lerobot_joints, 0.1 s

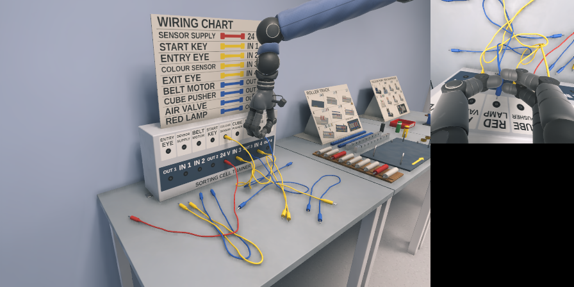R joints 89 62 -108 100 -69 -6 49, 718 -489 176, 5 -1 -100, 19 98 0, 0, tips 0 -12 159, 15 6 159, -15 10 161. Torso joints 839. Base. Camera 294 329 493, 58 -74 -36, -79 -61 -1
{"j1.pos": 88.9, "j2.pos": 61.8, "j3.pos": -108.0, "j4.pos": 100.2, "j5.pos": -69.4, "j6.pos": -6.5, "j7.pos": 48.7, "grip.pos": 0, "thumb_x.pos": 0.0, "thumb_y.pos": -11.7, "thumb_z.pos": 158.9, "index_x.pos": 15.2, "index_y.pos": 5.6, "index_z.pos": 159.2, "middle_x.pos": -15.2, "middle_y.pos": 10.0, "middle_z.pos": 160.7, "t1.pos": 839.4, "forward.pos": 0.0, "left.pos": 0.0, "turn_left.pos": 0.0}

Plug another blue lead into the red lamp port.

{"j1.pos": 88.9, "j2.pos": 61.8, "j3.pos": -108.0, "j4.pos": 100.1, "j5.pos": -69.4, "j6.pos": -6.4, "j7.pos": 48.4, "grip.pos": 0, "thumb_x.pos": 0.0, "thumb_y.pos": -5.9, "thumb_z.pos": 155.5, "index_x.pos": 15.2, "index_y.pos": 3.2, "index_z.pos": 157.6, "middle_x.pos": -15.2, "middle_y.pos": 2.9, "middle_z.pos": 157.4, "t1.pos": 839.4, "forward.pos": 0.0, "left.pos": 0.0, "turn_left.pos": 0.0}
